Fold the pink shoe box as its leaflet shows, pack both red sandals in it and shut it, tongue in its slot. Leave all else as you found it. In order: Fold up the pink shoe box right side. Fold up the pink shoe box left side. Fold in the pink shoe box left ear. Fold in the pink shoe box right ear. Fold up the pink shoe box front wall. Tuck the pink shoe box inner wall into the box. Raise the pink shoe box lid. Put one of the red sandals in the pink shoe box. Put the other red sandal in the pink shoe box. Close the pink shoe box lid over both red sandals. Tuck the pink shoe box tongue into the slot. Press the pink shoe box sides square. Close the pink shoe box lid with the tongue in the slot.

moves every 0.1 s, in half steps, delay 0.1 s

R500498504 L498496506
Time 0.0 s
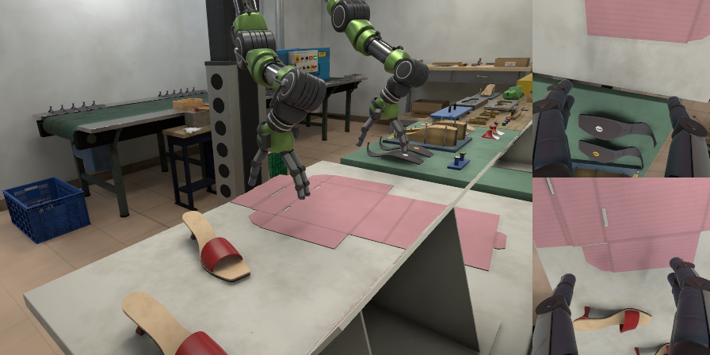C519 R500579451500600500581500442126t500425646i512574647m488574647e489503521 L586579533500600500418500558126t500575645i512426647m488426647e569480591

B500498500
B500492500
B499484500
B499476500
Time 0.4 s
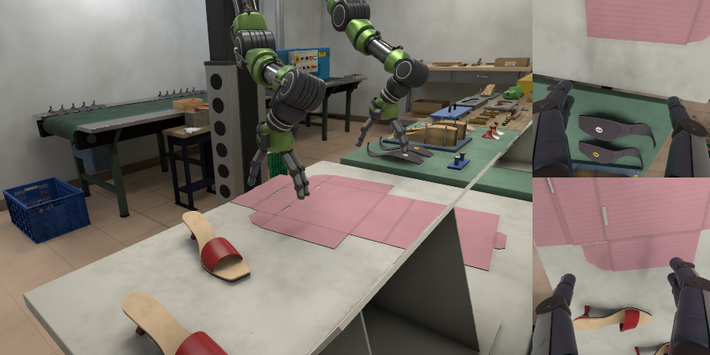C519 R499578449500600500581500442126t500425646i512574647m488574647e487503519 L585579531500600500419500558126t500575645i512426647m488426647e567479588

B498469500
R494500498 B498462500
B497456500
B497450500
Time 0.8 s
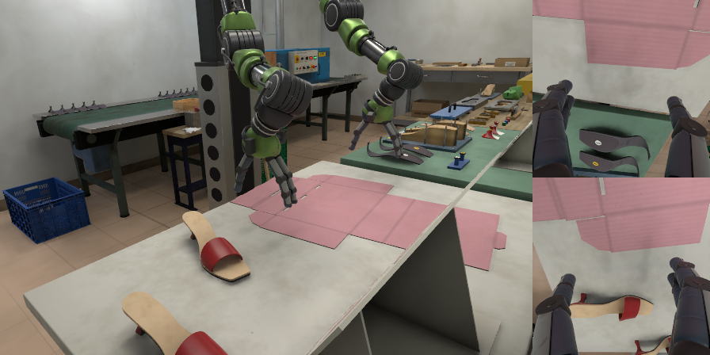C519 R489579437500600500581500442126t500425646i512574647m488574647e477503507 L575579519500600500419500558126t500575645i512426647m488426647e558479576

B497446500
B497443500
B497440500
R500498502 B497438500
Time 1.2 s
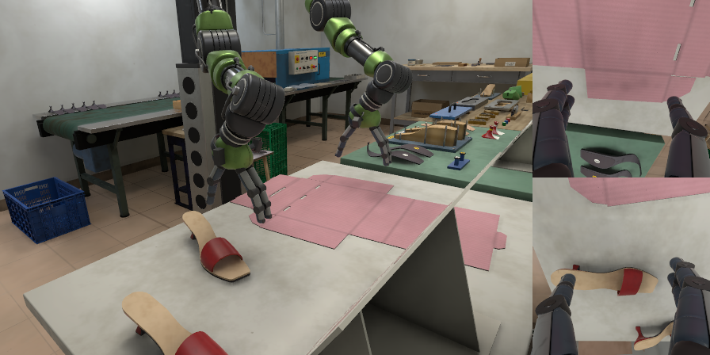C519 R474579419500600500581500442126t500425646i512574647m488574647e462503489 L560579500500600500419500558126t500575645i512426647m488426647e543479558

B497438500
B497439500
B497441500
B497444500
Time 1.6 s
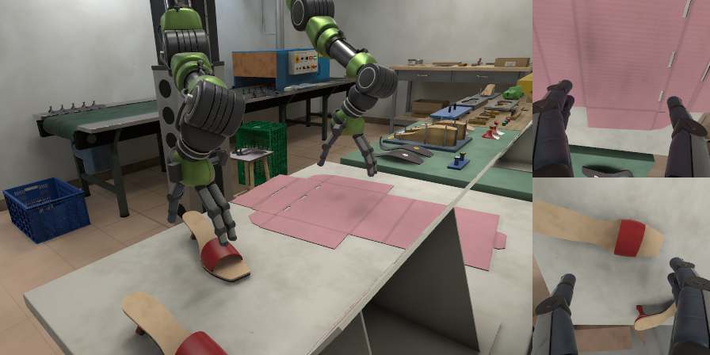C519 R460579401500600500581500442126t500425646i512574647m488574647e450503473 L546579482500600501419500558126t500575645i512426647m488426647e531479542

B497448500
B498452500
B498458500
B498465500
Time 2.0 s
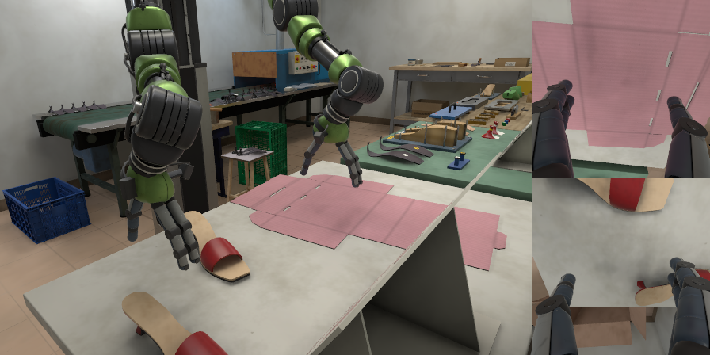C519 R446579382500600500581500442126t500425646i512574647m488574647e434503453 L531579464500600501419500558126t500575645i512426647m488426647e515479522

B498472500
B499479500
B500487500
hold
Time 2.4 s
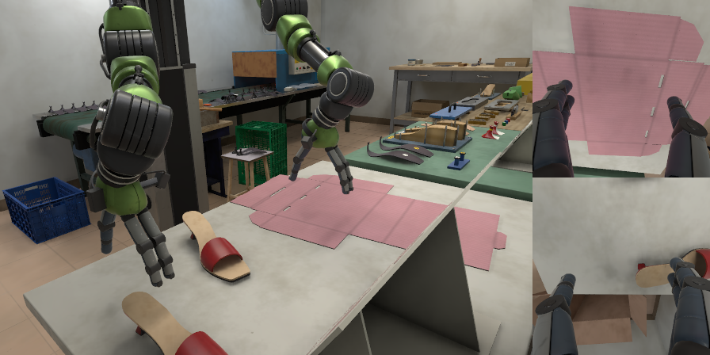C519 R440579375500600500581500442126t500425646i512574647m488574647e428503446 L526579456500600501419500558126t500575645i512426647m488426647e509479515

hold
B500500500
hold
hold
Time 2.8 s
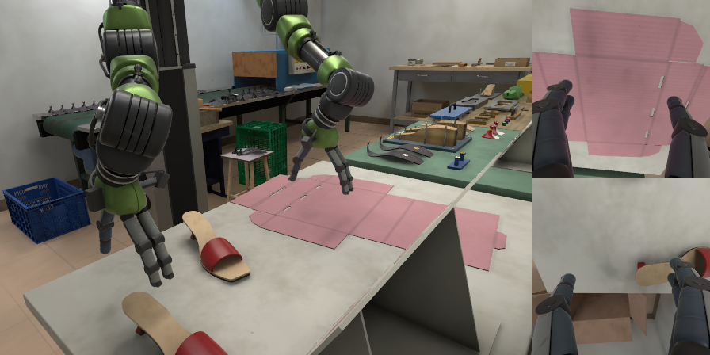C519 R440578375500600500581500442126t500425646i512574647m488574647e428503445 L526579457500600500418500558126t500575645i512426647m488426647e509479514

hold
hold
hold
hold
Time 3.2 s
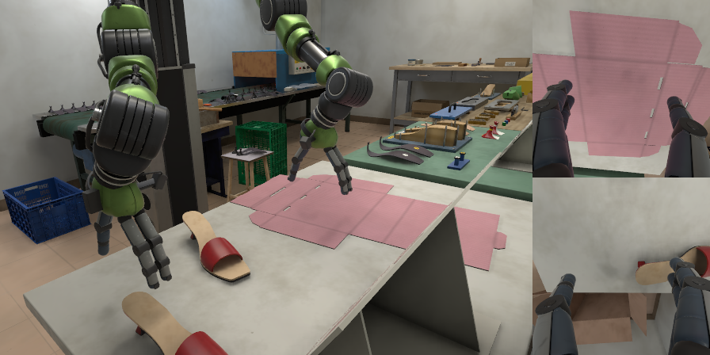C519 R440579375500600500581500442126t500425646i512574647m488574647e428503445 L526579456500600501419500558126t500575645i512426647m488426647e509479514

hold
hold
R502496502498502500500t500501500i500499500m500499500 L498496506500498500500
R516492498490510498500t500509500i500491500m500491500 L504498514500488500500
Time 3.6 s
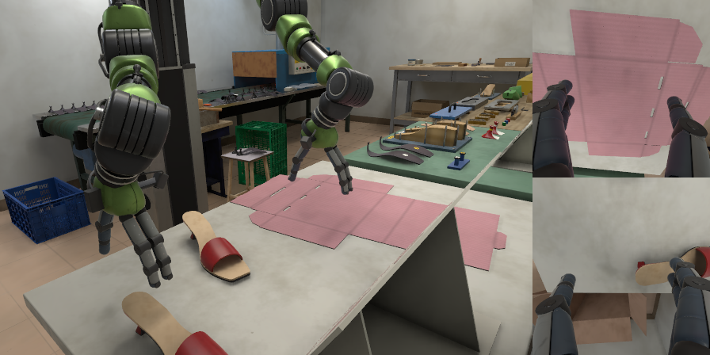C519 R440579375500600500581500442126t500425646i512573647m488573647e428503445 L526579457500600501418500558126t500575645i512426647m488426647e509479514

R534484492480518496500t500512500i500488500m500488500 L510498524500476500500
R548480490474524494500t500511500i500489500m500489500 L514500534500466500500
R556476490472528494500t500510499i500490499m500490499 L516500536500462500500
R556478496472532492500t500511500i500489500m500489500 L516502532498462500500
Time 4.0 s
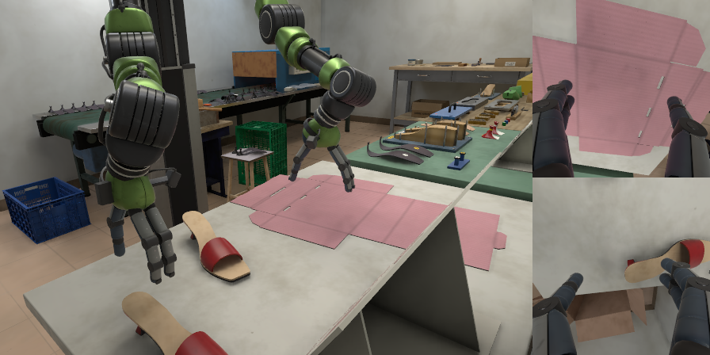C519 R446577373502599489575492434106t500438646i512561647m488561647e429504447 L528579460500600501411500546126t500575645i512426647m488426647e507487521

R558478500474532492500t500511500i500489500m500489500 L516506528498462500500
R558482506476534490500t500512500i500488500m500488500 L516508526500462500500
R560486514480534488500t500511497i500489496m500489496 L518510526500462500500
R560488524482536488500t500511492i500489491m500489491 L518510526500462500500
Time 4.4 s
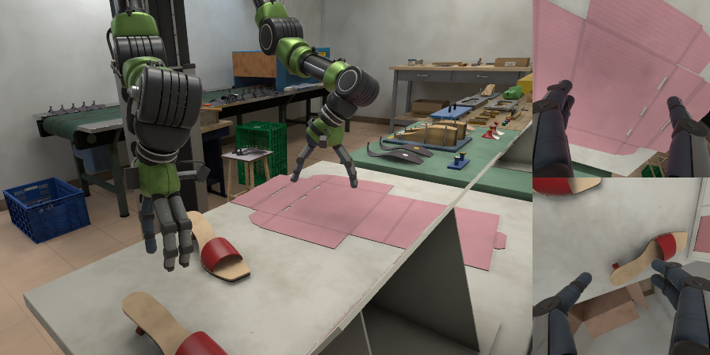C519 R456573372502596474560478423079t500451646i512547647m488547647e430506452 L531580464500600501403500525126t500575645i512426647m488426647e507495530

R560488532486538488500t500513486i500487485m500487485 L516510528500462500500
R560492542490538488500t500512487i500488488m500488488 L516508526498462500500
R560494548492540488500t500511491i500489492m500489492 L512508524498462500500
R562502554496540488500t500502499i500499499m500499499 L512510522498462500500
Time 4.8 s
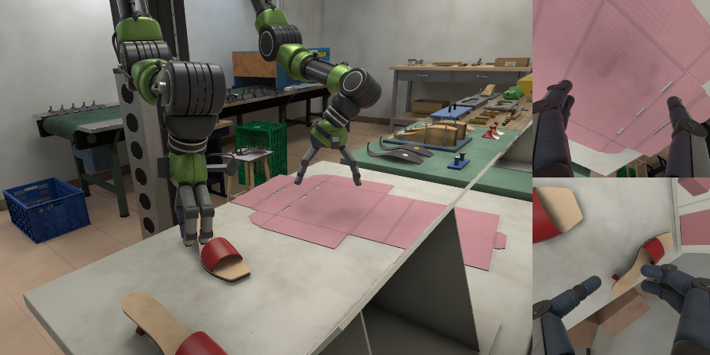C519 R468572378502594465537467413044t500468631i512530632m488530632e431509459 L534582468500600500400500500126t500575645i512426647m488426647e506500538

R564504558500540488500t500510495i500493497m500493497 L512512522500462500500
R564508564506540488500t500505498i500496499m500496499 L512514522500462500500
R562508572508538488500t500511495i500491497m500491497 L512514522500462500500
R562506578512538490500t500498501i500501500m500501500 L512514520500462500500
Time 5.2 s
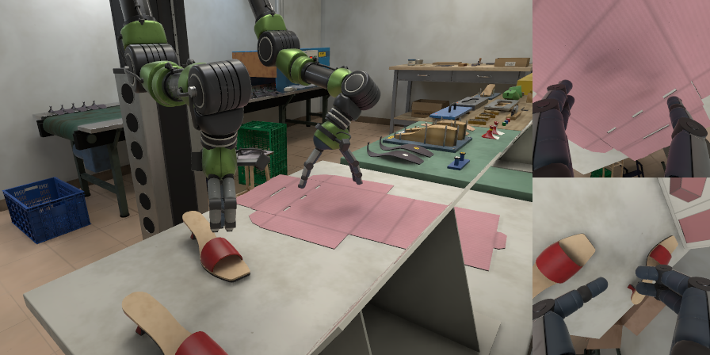C519 R477573387500594466516466407033t500475628i512525630m488525630e433510462 L536584471499600500402500480126t500575645i512426647m488426647e505503542

R564506582514538490500i500502501m500502501 L510514518500462500500
R566508584516538490500 L510514518500462498500
R564514586518536490500 L510514518498462498500
R564526584518536490500 L510514520498462498500
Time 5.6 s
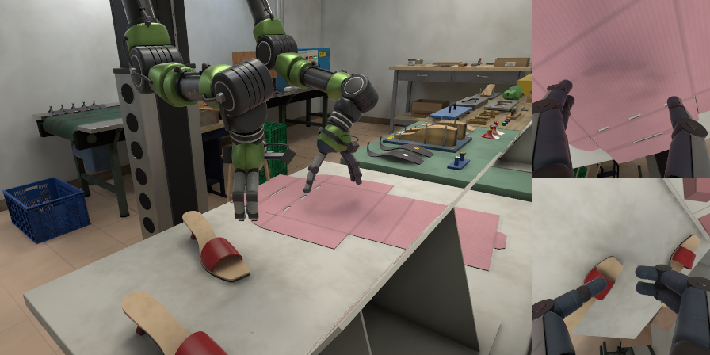C519 R490575403498597475490474404035t500473629i512526631m488526631e434511467 L538587474500600501410500456126t500575645i512426647m488426647e503507548

R562540580520536490500 L510516518498462500500
R558550578518536490500 L510516518500462500500
R552554574518538490500 L508518516500462500500
R548556570518538492500 L508518516500462500500
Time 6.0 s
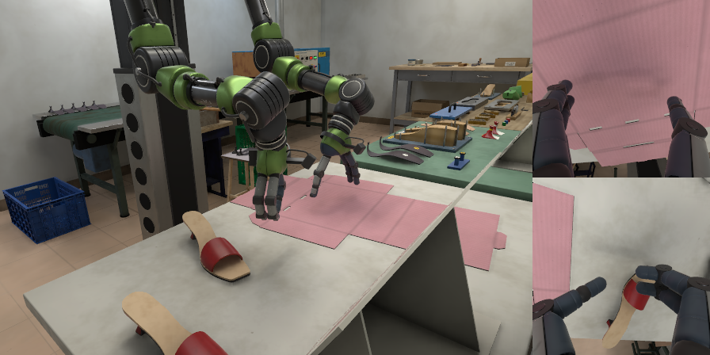C519 R500583416498599486469486406036t500473629i512526631m488526631e436511469 L540590477500600500423500437126t500575645i512426647m488426647e501509553

R544558568518538492500 L506520516500462500500
R540558566518536494500 L506522516500462500500
R534554560518534496500 L506522514498464500500
R522536542514524498500 L504516510498474498500
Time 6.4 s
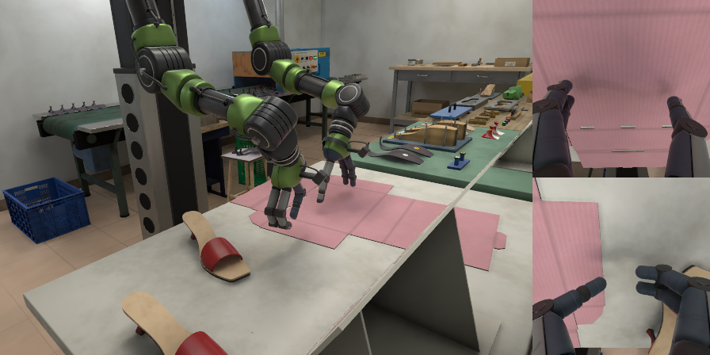C519 R507592426499600495451495413036t500473629i512526631m488526631e437511470 L541594479499600500437500423126t500575645i512426647m488426647e500510555

R510518522
R502504508502504498500
R498500502
L498498500500500500500
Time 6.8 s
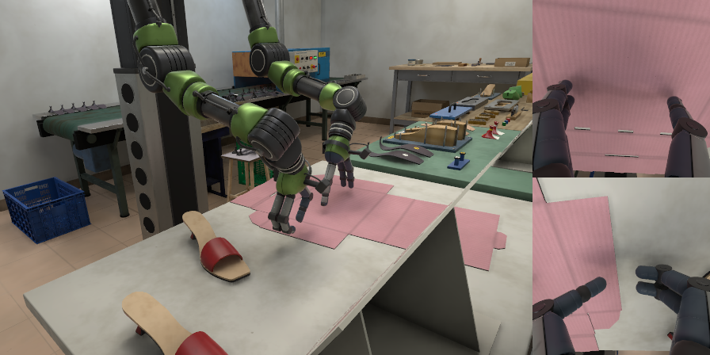C519 R509596431499600500444500417036t500473629i512526631m488526631e438511470 L541595480500600500444500417126t500575645i512426647m488426647e498511557

hold
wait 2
R498496502 L498498504
hold
hold
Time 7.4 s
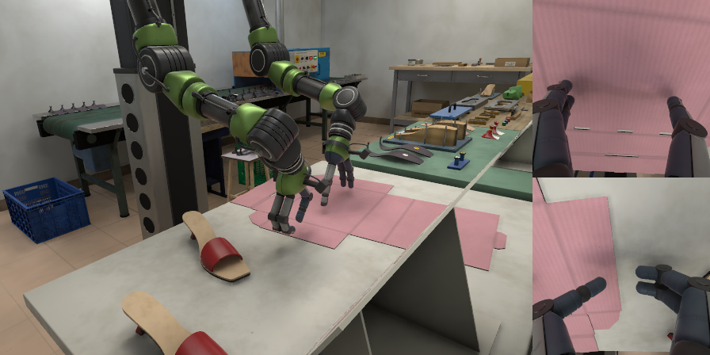C519 R509596430500600500444500417036t500473629i512526631m488526631e438511470 L541595480500600500444500417126t500575645i512426647m488426647e498511557

L498498502
hold
hold
R500504508508500494500 L500502500
R500508512516500488500 L502506500
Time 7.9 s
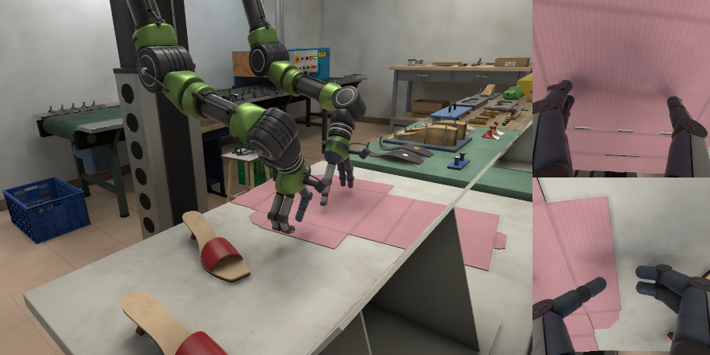C519 R509595431500600501444501417036t500473629i512526631m488526631e438511470 L541595480500600500444500417126t500575645i512426647m488426647e498511557

R500512514522500484500 L502508500
R502514512524502484500 L502510498
R502514512524502484500 L502510498
R504514512524502482500 L502512500
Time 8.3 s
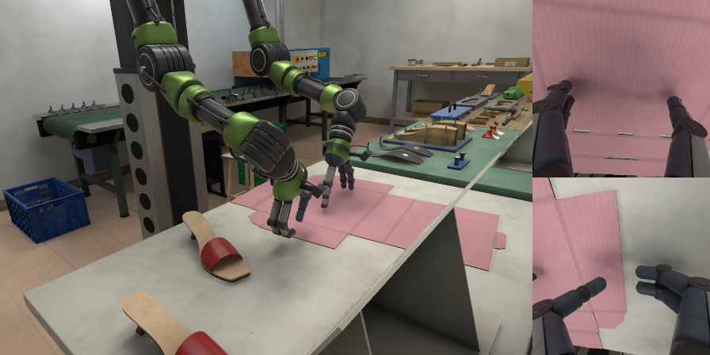C519 R509598433508599513444515419036t500473629i512526631m488526631e438510468 L542597480500600500444500417126t500575645i512426647m488426647e499511557

R504514510524500482500 L502512500
R504514510522500484500 L502512502
R502508506516500488500
R500502504508500494500
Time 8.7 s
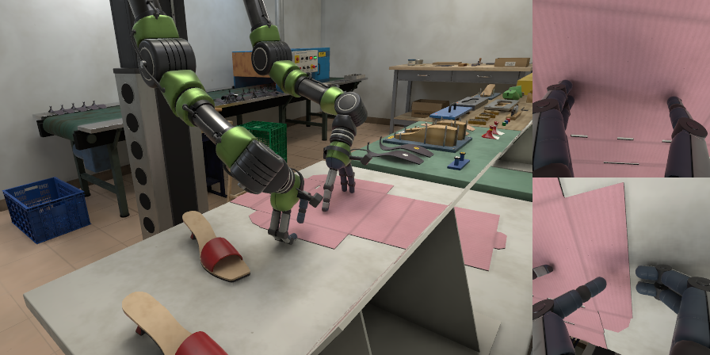C519 R510600435519594527446533422036t500473629i512526631m488526631e442506460 L542599479500600500444500417126t500575645i512426647m488426647e500510555

hold
hold
L500500502500500500500
hold
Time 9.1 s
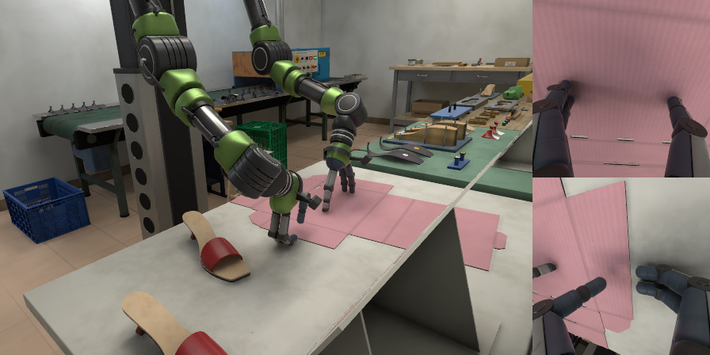C519 R510600435519594528447534423036t500473629i512526631m488526631e442506459 L542599479500600500444500417126t500575645i512426647m488426647e500510555

R500500502 L500500502
R500502502 L500502502
R500504502 L500504502
R498504502 L498506500
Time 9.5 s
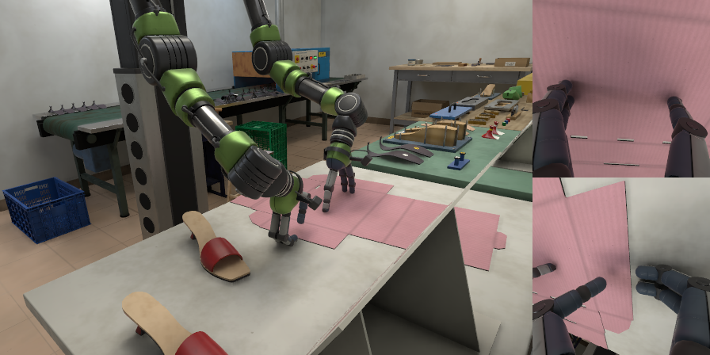C519 R511601435519594528447534423036t500473629i512526631m488526631e443506459 L542599479500600500444500417126t500575645i512426646m488426646e501510555

R498504504
L498506502
R500500502
Li500501501
Lm500502501
Li500502501
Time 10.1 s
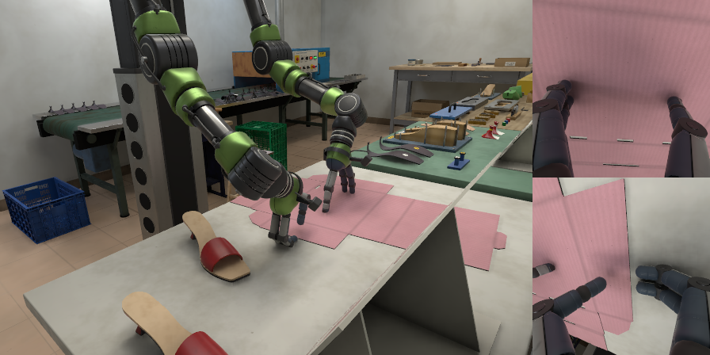C519 R510601435519594528447534422036t500473629i512526631m488526631e443505458 L542600479500600500444500417126t500575645i512425647m488425646e501510554

hold
R500500504
R502502506 L498508502
R502504506i500501500 Lm500502501
R502504508
R502504510 Lt500499500i500503500
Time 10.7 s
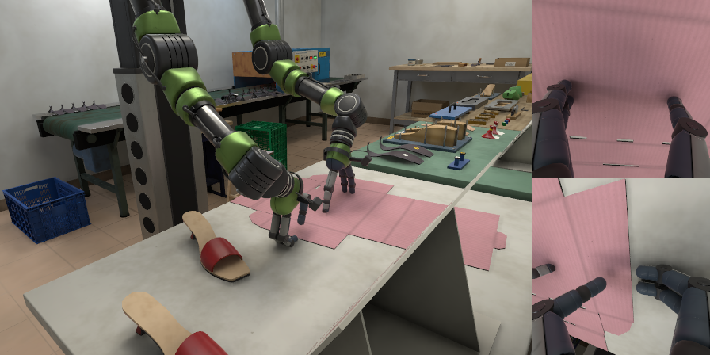C519 R511602435519594527446533422036t500473629i512526630m488526630e443505459 L542600479500600500444500417126t500575645i512425646m488425646e501510554

R504506512 Lm500503501
R504504512 Li500503501
R506504512m500501500
R504504512
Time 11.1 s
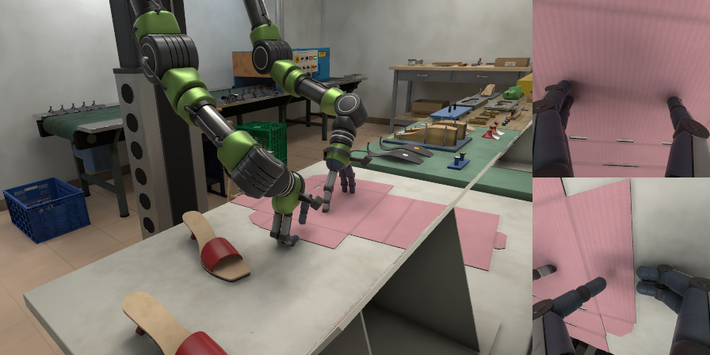C519 R512602436519594527446533422036t500473629i512527630m488526630e444505459 L542600479500600500444500417126t500575645i512425646m488425646e501510554

R504504512i500499501 Lt500500501i500504502
Rm500500501 Lm500504502
hold
Rm500499501
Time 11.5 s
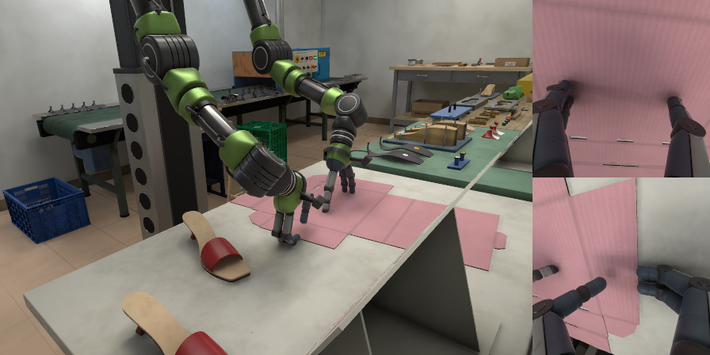C519 R512602437519594527446533422036t500473629i512526630m488527630e444506460 L542600479500600500444500417126t500575646i512426646m488425647e501510554

Lt500499500m500504501
hold
Rm500499501
R500504508
R500504510 Li500504502
R502502512i500499501 Lm500504502
R502502514 Li500505502
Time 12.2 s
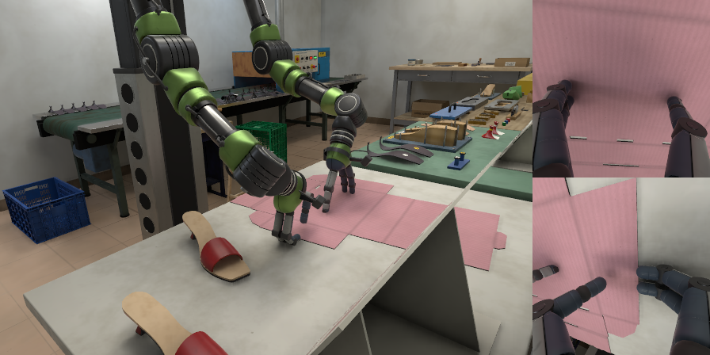C519 R512602437519594527446533422037t500473629i512527631m488527631e444506460 L542600479500600500444500417126t500575645i512425646m488425646e501510554

R504500514 Lm500505502
R504498512
R504496512i500497500m500497500
R502496512i500496500m500495500
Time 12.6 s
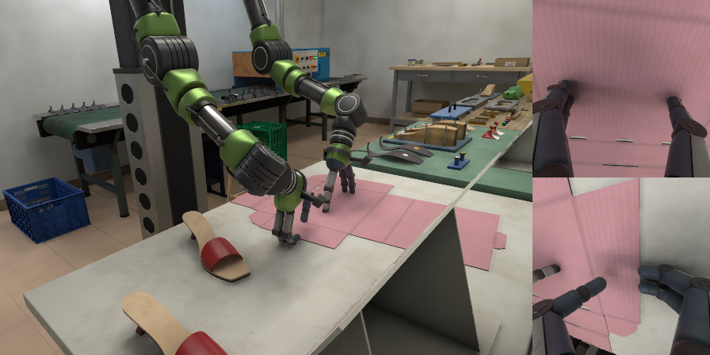C519 R513601437519594527446533422039t500473629i512529632m488529632e443506461 L542600479500600500444500417126t500575646i512425647m488425646e501510554

R502496512i500495499
R502494510i500494498m500493499 Li500506502
R502494510i500493498 Lm500506502
R502492508i500492498m500492498
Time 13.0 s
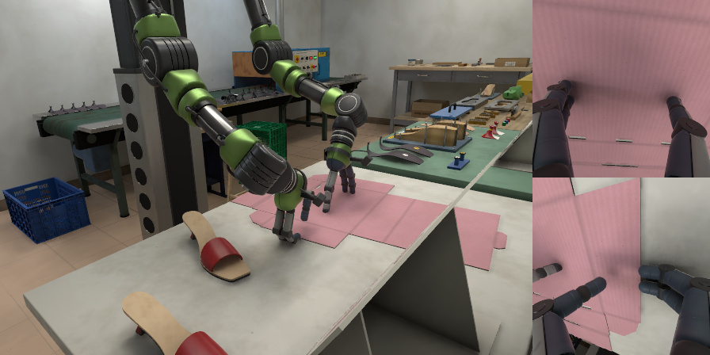C519 R513600438519594527447533422039t500473629i512529632m488529632e443507461 L542600479500600500444500417126t500575646i512426647m488426646e501510554

Ri500492497m500492497 Lt500501500
R502494510i500492497m500491497
R502494510i500491497
R502494510m500491497
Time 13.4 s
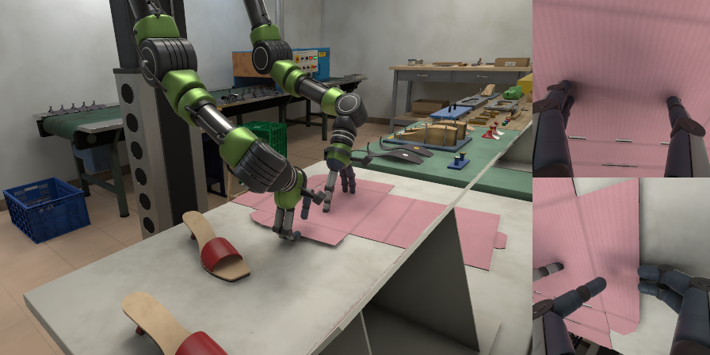C519 R513599438519594527447534422038t500473629i512528631m488528631e442507462 L542600479500600500444500417126t500574646i512426646m488426646e501510554

R502494510i500491497 Lt500501499
R502494510 Li500506502
R504494512m500492497 Lt500502499
R504492510
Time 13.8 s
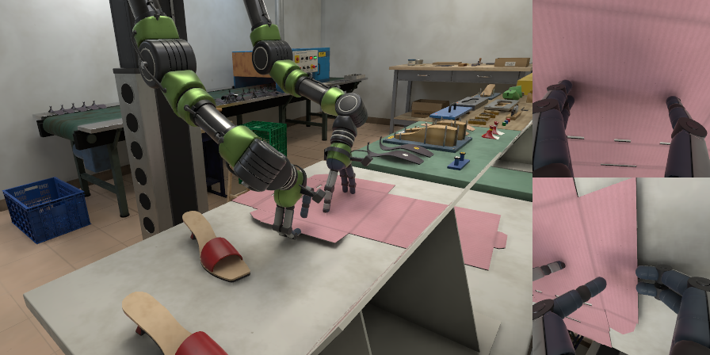C519 R513598438519594528446534423036t500473629i512526630m488526630e441508463 L543600479500600500444500417126t500574646i512426646m488426646e501510554

L496508502
R504496510
Lt500503499
hold
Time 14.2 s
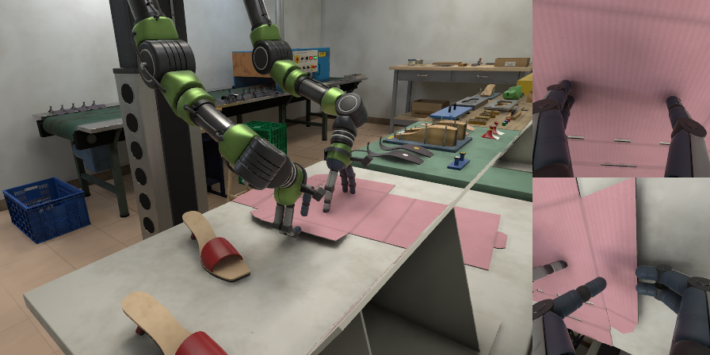C519 R513598438519594527446534423035t500473629i512525630m488525630e441508464 L543600479500600500444500417126t500574646i512426647m488426646e501510554

Rm500494498
Ri500494498
hold
R502494510 Lm500505503
R502488512i500495499m500495499 Lt500502499
R504482514500502500500 Lt500502498
R504478516
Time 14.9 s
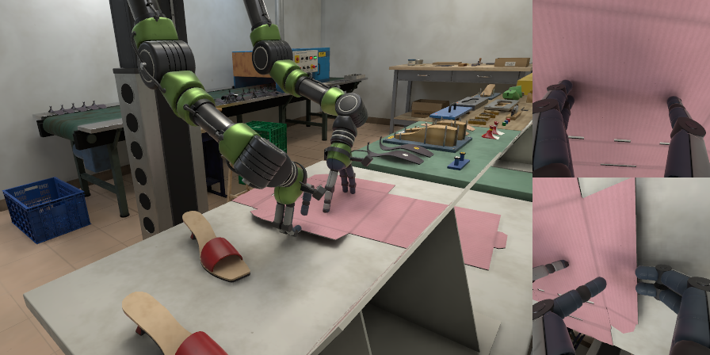C519 R513597438519594527446534423035t500473629i512525630m488525630e440508464 L543600479500600500444500417126t500575646i512426647m488426647e501510554

R506478516 Lm500506502
R506478512i500500501m500499500
R506478508i500504501m500504501 Lt500501500
R508478508 Lm500506501
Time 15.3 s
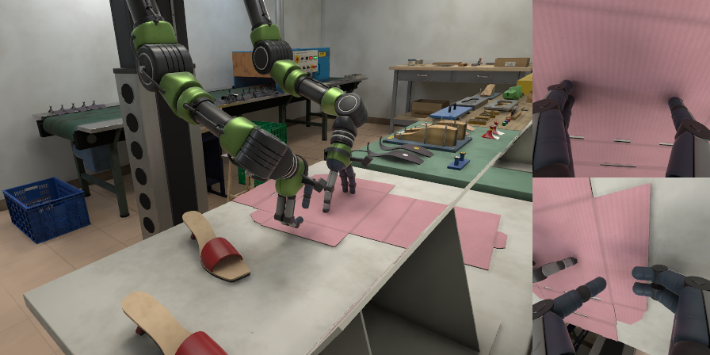C519 R514593441519594527446533423031t500473629i512521629m488521629e438510467 L543600479501600501444501417126t500576644i512427647m488426647e501510554

R506480510m500504501 Lt500500501i500504502
R506480512
R506480514i500501500
R508480516 Li500503501m500504501
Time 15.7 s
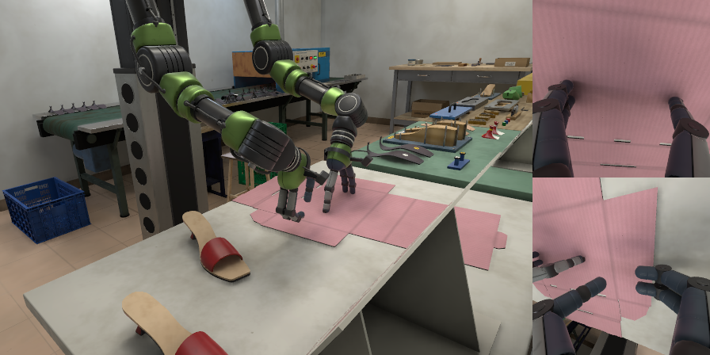C519 R515590442519594527446533423035t500473629i512525630m488526630e437511470 L543600479500600500444501417126t500576645i512427647m488427647e501510554

R510482516 Lt500499501
R510484516
R512486516 Lm500503502
R512486516 Lt500499500
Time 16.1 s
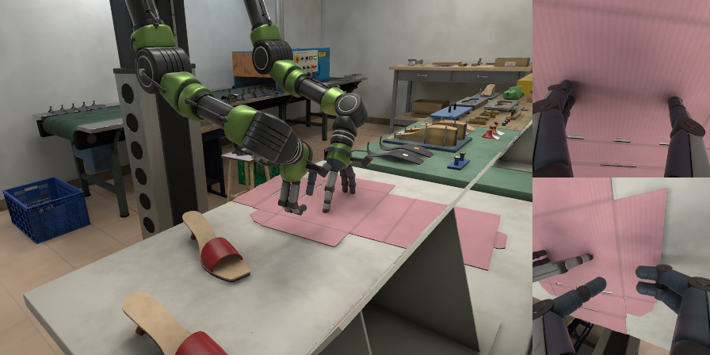C519 R517587445519594527446533423036t500473629i512526630m488526630e436512471 L543600479500600500444500417126t500576646i512427647m488427646e501510554

R512488516 Li500503501
R510490516 Lt500499500
R510490518
R512490520
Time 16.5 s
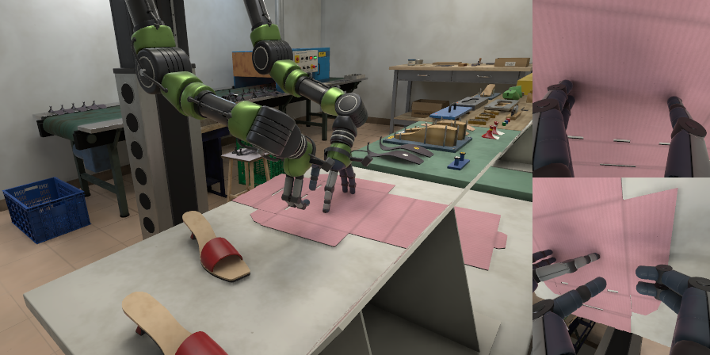C519 R519585448519594527446533423036t500473629i512526630m488526631e436512473 L542600479500600500444500417126t500575645i512426647m488426647e501510554

R514492520 Li500503501m500503501
R514496520 Lt500499500
R514496520
R514496520
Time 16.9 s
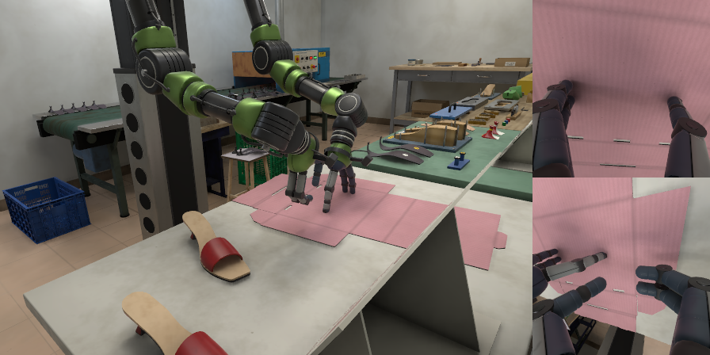C519 R521584451519594527446533423036t500473629i512526630m488526631e436512474 L543600479500600500444500417126t500575645i512426647m488426647e501510554

R514496520
R512498520
R512502520
R512504520
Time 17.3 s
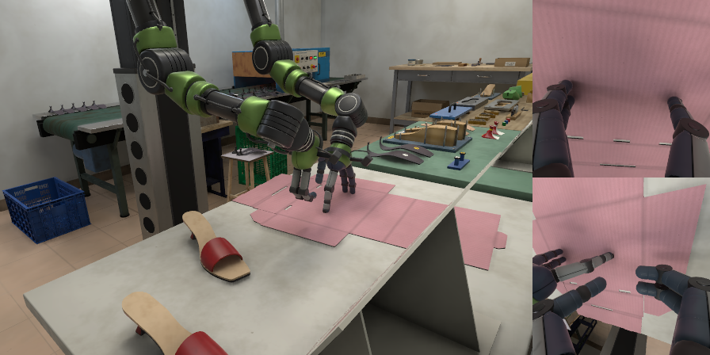C519 R524583454519594527446533423036t500473629i512526630m488526631e437512475 L542600479500600500444500417126t500575645i512426646m488426647e501509554

R512506518
R510506518 Lt500498501
R510506520
R510506518 Lm500502501
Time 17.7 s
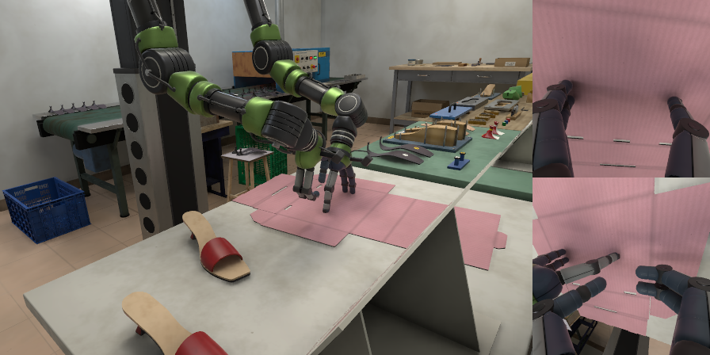C519 R526584457519594527446534423036t500473629i512526630m488526631e438512476 L542600479500600500444500417126t500575645i512426646m488426647e501509554

R506504514
hold
hold
Li500503502
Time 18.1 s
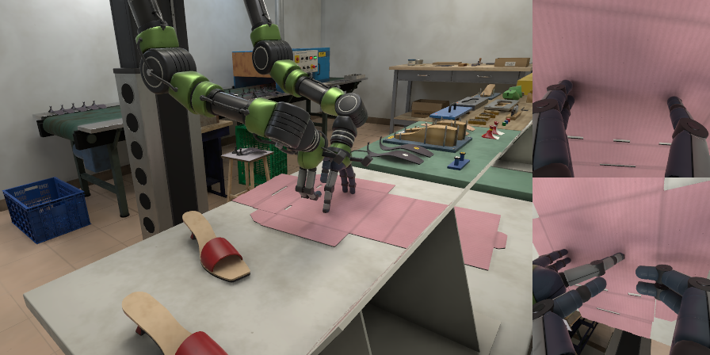C519 R527585459519594527446534423036t500473629i512526630m488526631e438512476 L542600479500600500444500417126t500575645i512426646m488426647e501509554

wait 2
R490500482498504496500 L496512504
R478502464496508492500 L496514506i500503501
R468506452494512490500 L496516506
R464512448492512488500 Lt500499501
